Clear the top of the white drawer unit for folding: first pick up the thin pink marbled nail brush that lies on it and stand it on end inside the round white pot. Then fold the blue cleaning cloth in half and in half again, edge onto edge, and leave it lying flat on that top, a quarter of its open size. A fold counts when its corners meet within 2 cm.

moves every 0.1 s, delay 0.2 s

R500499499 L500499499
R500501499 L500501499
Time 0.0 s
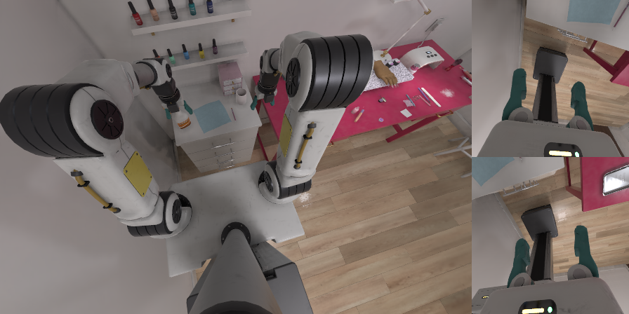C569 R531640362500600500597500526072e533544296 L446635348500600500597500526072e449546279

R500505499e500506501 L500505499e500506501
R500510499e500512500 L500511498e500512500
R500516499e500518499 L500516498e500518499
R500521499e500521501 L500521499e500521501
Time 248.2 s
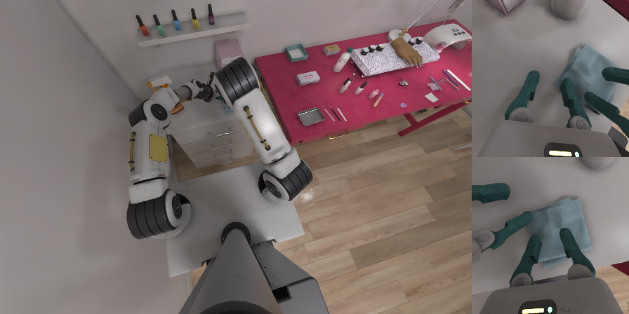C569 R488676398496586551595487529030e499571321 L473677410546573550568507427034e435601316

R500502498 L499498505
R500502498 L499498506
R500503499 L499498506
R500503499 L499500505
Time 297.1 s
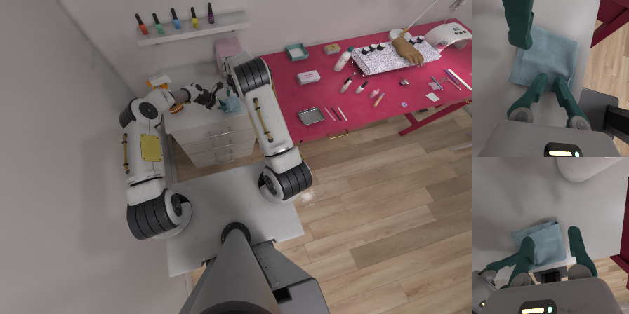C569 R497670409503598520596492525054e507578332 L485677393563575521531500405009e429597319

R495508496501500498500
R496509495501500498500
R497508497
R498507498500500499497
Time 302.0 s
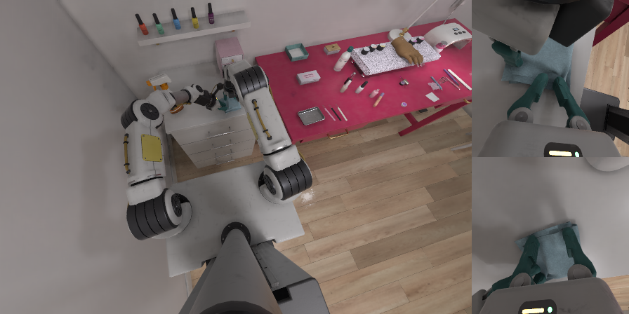C569 R491680410494598519598502521038e508586335 L484679392563575522533500406009e430599318

R501503499500501500507 L501501500
R500503499
R499503499500502500500
R500503500500503500500
hold
R501503500499502500500
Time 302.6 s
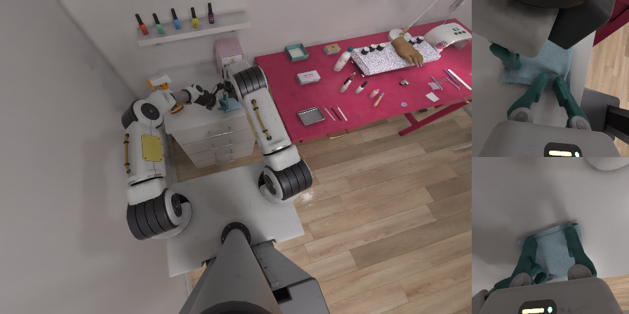C569 R490680410495598519598501519044e508586335 L484679392563575522533500406009e430599318

R501503500499503500500
R501503500500503500500
hold
R501503500500501500500
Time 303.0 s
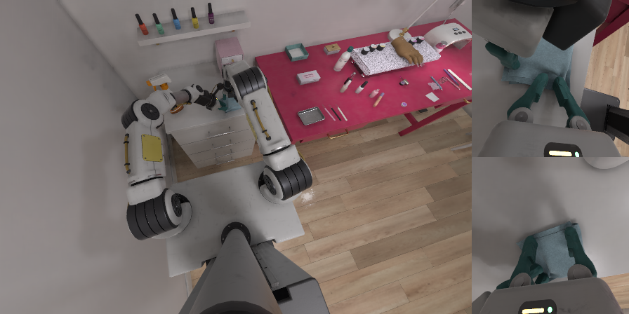C569 R490680410496598518599501516044e508587335 L484679392563575522533500406009e430599318

hold
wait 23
L500499499
L500498499
L499496499
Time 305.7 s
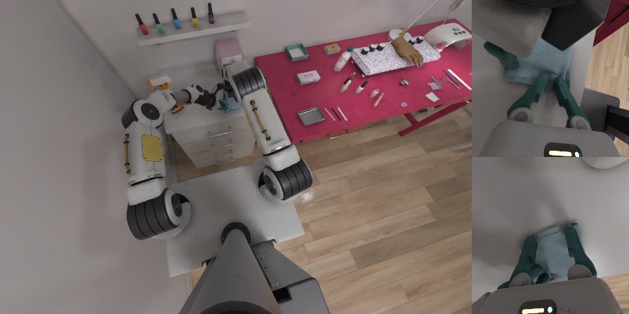C569 R490680410496598518599501515045e507587335 L484679392563575522533500406009e430599318

L498495499
L497494499
L496493499
L495492499
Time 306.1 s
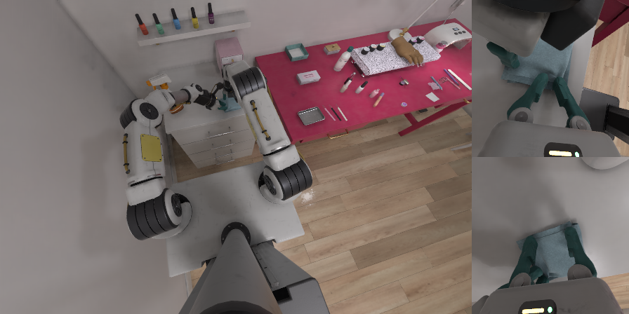C569 R490680410496598518599501515045e507587335 L484678392563575522533500406009e430598317

L494492499
L495493498
L495493498
L494494498
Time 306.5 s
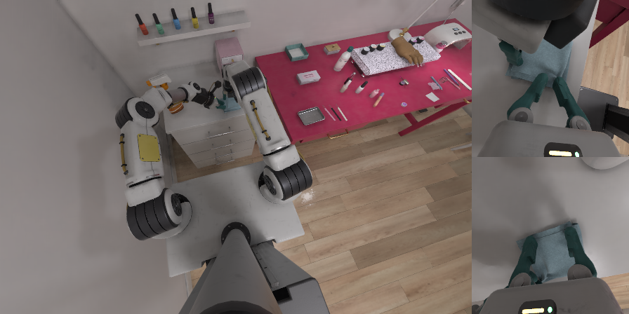C569 R490680410496598519599501515045e507587335 L482675392563575522533501406009e428596316

L495495498
L497497498
hold
hold
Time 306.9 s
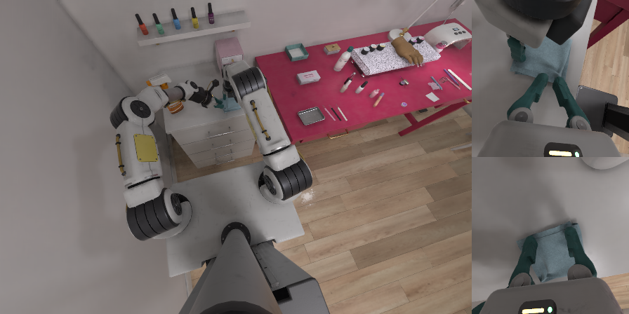C569 R490680410496598519599501515045e507587335 L480673391563575522533501406009e426594316

hold
hold
hold
L501500500
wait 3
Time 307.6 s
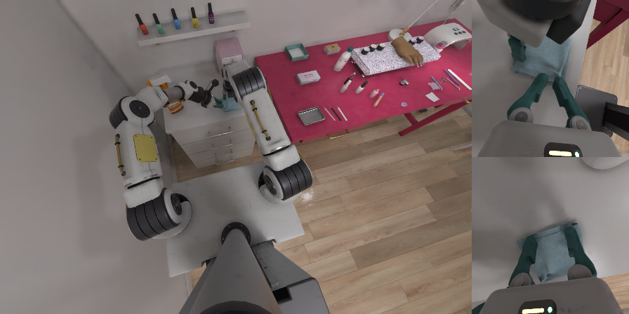C569 R490680410496598519599501515045e507587335 L480673391563575522533500406009e426594315

R501502498
R501501498
R501498499
R501496498 L500499499
R501493498
R500491498500500500505
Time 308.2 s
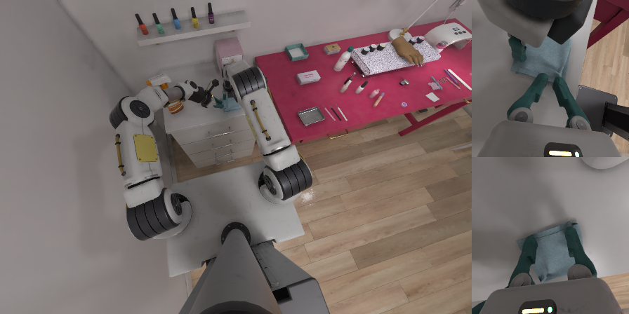C569 R490680410496598518599501515045e508587335 L480673391563575522533500406009e426594315

R502490497
R504488496500498500506
R507486495500497499500
R509486494499496499505
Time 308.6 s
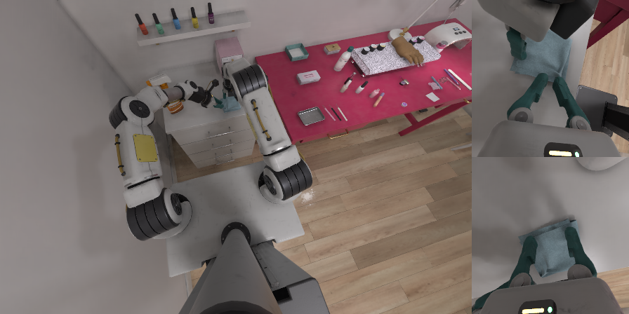C569 R491677410496598518599501513046e507584334 L480673392563575521531500405009e425593317

R510487493499496499500
R510487493499496499504
R509488493499496499500
R508490494498496499503
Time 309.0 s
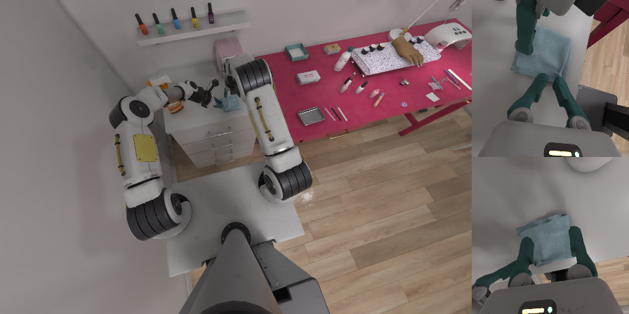C569 R494672407496598518598501520056e510579332 L480673391563575522533500406009e426594315

R507492494498497499500
R507493493498498499503
R506493494
R505494495499499500500
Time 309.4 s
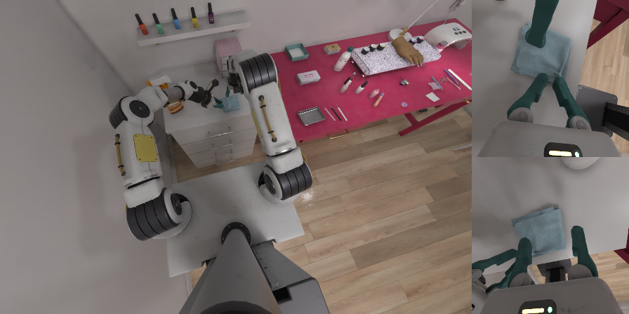C569 R498668406496599515597500523063e511574331 L480673392563575521531500405009e425593317

R503496496499499500500
hold
hold
hold
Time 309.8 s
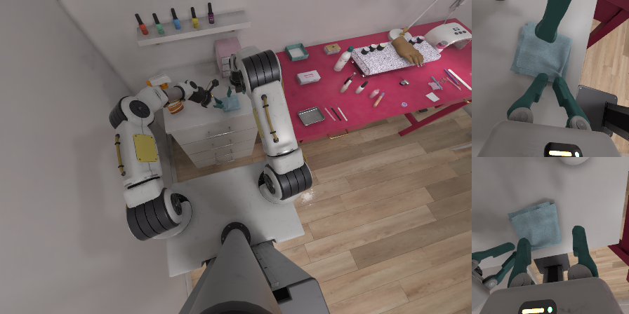C569 R500666404496599514597500525066e512572330 L480673392563575521531500405009e425593317

R501496497500500500504 L498496497500499500506
R502493495500500500503 L496493495500497501516
R503491494501500500500 L494490493500495501500
R504490493 L494489492499495501526
R505490492501500500500 L494488490499494501500
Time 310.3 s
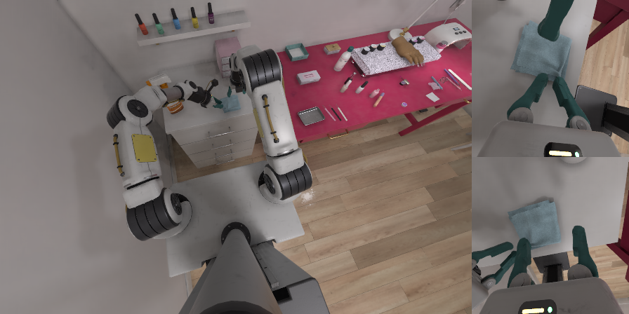C569 R500665403496599514597500525070e513571329 L479671391562575522533500406009e425591316

R506489491501500500500 L494488489499494502516
R506489490501500500500 L494488488499493502500
R506489489501500500500 L493487488499493502506
R507489489501500501500 L492488487499493502500
